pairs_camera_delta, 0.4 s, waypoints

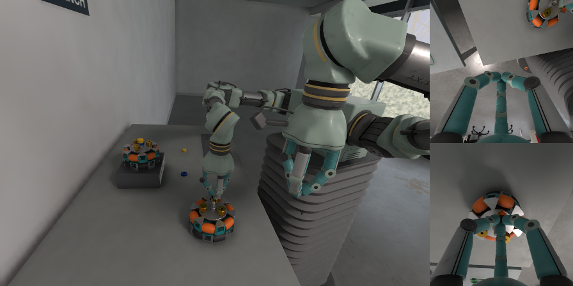R 2 159 649, -8 91 41, 94 20 -27, 5, tips 0 -11 146, 8 6 146, -9 4 146. L 150 79 368, -7 91 40, -40 -39 83, 3, tips 0 10 147, 8 -5 146, -8 -5 147. Base. Camera 513, 7 -91 -41

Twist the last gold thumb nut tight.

R: position x=+0 y=+5 z=+1 rotation rx=-4.8 ry=+57.6 rz=+26.0 grip=+9 thumb thumb_x=+0 thumb_y=+1 thumb_z=+0 index index_x=+3 index_y=+7 index_z=+3 middle middle_x=-6 middle_y=+2 middle_z=+3 | L: position x=+0 y=+1 z=+0 grip=+1 thumb thumb_x=+0 thumb_y=+0 thumb_z=+1 index index_x=+0 index_y=+0 index_z=+0 middle middle_x=+0 middle_y=+0 middle_z=+0 | base forward=+0 left=+0 turn_left=+0.0
